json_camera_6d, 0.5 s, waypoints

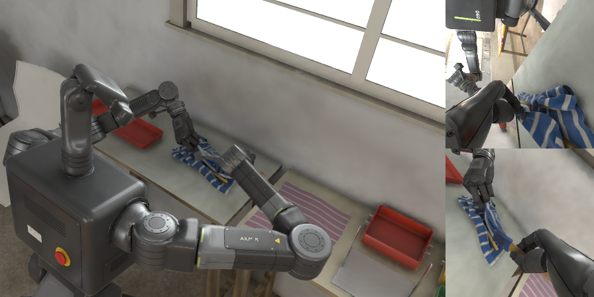R 42 82 1274, 1 65 76, 23 -74 63, 0, tips 30 49 121, 25 60 127, 6 46 123, -10 43 56, -22 42 51. L -91 4 1417, 61 65 46, 9 -63 77, 0, tips -1 -60 115, 17 -30 116, 8 -51 127, -10 -43 56, -22 -41 51. Base. Camera 1757, 7 -77 -64
{"right": {"position": [0.042, 0.082, 1.274], "rotation": [-0.972, -0.168, 0.163, 0.234, -0.737, 0.634], "gripper": 0.000, "thumb": [0.030, 0.049, 0.121], "index": [0.025, 0.060, 0.127], "middle": [0.006, 0.046, 0.123], "ring": [-0.010, 0.043, 0.056], "little": [-0.022, 0.042, 0.051]}, "left": {"position": [-0.091, 0.004, 1.417], "rotation": [-0.787, 0.426, 0.446, 0.093, -0.633, 0.769], "gripper": 0.000, "thumb": [-0.001, -0.060, 0.115], "index": [0.017, -0.030, 0.116], "middle": [0.008, -0.051, 0.127], "ring": [-0.010, -0.043, 0.056], "little": [-0.022, -0.041, 0.051]}, "base": [0.000, 0.000, 0.000]}

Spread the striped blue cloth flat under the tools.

{"right": {"position": [-0.008, 0.095, 1.252], "rotation": [-0.972, -0.167, 0.162, 0.233, -0.736, 0.636], "gripper": 0.000, "thumb": [0.020, 0.080, 0.101], "index": [0.018, 0.031, 0.114], "middle": [0.006, 0.044, 0.122], "ring": [-0.010, 0.043, 0.057], "little": [-0.021, 0.041, 0.051]}, "left": {"position": [-0.091, 0.004, 1.417], "rotation": [-0.790, 0.430, 0.438, 0.080, -0.635, 0.769], "gripper": 0.000, "thumb": [0.020, -0.082, 0.101], "index": [0.016, -0.029, 0.115], "middle": [0.003, -0.027, 0.111], "ring": [-0.010, -0.042, 0.056], "little": [-0.021, -0.041, 0.052]}, "base": [0.000, 0.000, -0.001]}
